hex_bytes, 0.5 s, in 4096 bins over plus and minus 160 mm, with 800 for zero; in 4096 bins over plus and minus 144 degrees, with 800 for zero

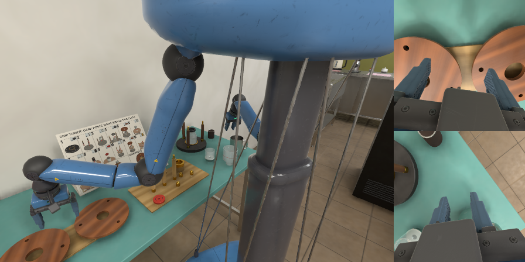R 219 516 1208, -12 93 36, 95 0 32, 37. L -477 574 523, -5 99 9, 86 -1 51, 94. Base. Camera 662, 0 41 91, 100 -1 0

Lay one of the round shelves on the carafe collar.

8008008008008008009B75723148198027D17C1000800800800
